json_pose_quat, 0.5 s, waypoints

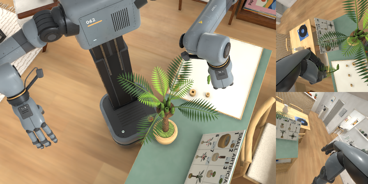R 424 -360 556, 0 0 -100, 100 0 0, 96, tips 17 -13 122, 29 106 123, 6 107 125, -18 107 121. L 522 247 576, -49 45 -75, -80 11 59, 0, tips 17 -39 123, 24 -52 125, 6 -51 124, -13 -48 121. Base. Camera 867 -141 1417, -43 12 -89, 42 90 -8
{"right": {"position": [0.424, -0.360, 0.556], "rotation": [0.000, -0.707, -0.707, 0.001], "gripper": 0.096, "thumb": [0.017, -0.013, 0.122], "index": [0.029, 0.106, 0.123], "middle": [0.006, 0.107, 0.125], "ring": [-0.018, 0.107, 0.121]}, "left": {"position": [0.522, 0.247, 0.576], "rotation": [0.059, 0.570, -0.741, -0.351], "gripper": 0.000, "thumb": [0.017, -0.039, 0.123], "index": [0.024, -0.052, 0.125], "middle": [0.006, -0.051, 0.124], "ring": [-0.013, -0.048, 0.121]}, "base": [0.000, 0.000, 0.000]}

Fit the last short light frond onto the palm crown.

{"right": {"rotation": [0.000, -0.707, -0.707, 0.000]}, "left": {"position": [0.571, 0.133, 0.622], "rotation": [0.008, 0.547, -0.780, -0.304], "thumb": [0.021, -0.068, 0.108], "index": [0.022, -0.033, 0.116], "middle": [0.006, -0.045, 0.121], "ring": [-0.013, -0.043, 0.119]}}
